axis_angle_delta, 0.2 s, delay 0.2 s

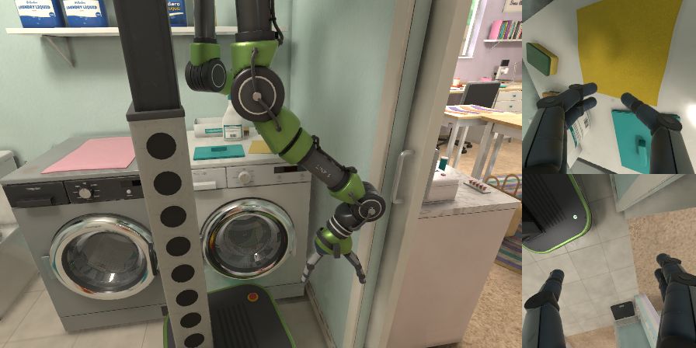R 253 -287 731, 7 -3 -100, 94 -34 8, 126, tips 0 -75 146, 12 74 147, -12 74 147. L 302 438 953, 18 35 -92, -42 -82 -40, 33, tips 0 26 145, 12 -25 147, -12 -25 147. Base. Camera -101 -761 1282, 29 87 -41, 95 -33 -2

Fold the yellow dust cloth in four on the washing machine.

right position: 0.0 0.0 0.0; index: 0.0 0.0 0.0; middle: 0.0 0.0 0.0
left position: 4.6 4.0 -2.9; rotation: -0.83 0.40 0.39 7.2; thumb: 0.0 0.0 0.0; index: 0.0 0.0 0.0; middle: 0.0 0.0 0.0
base: 0.0 0.0 0.0
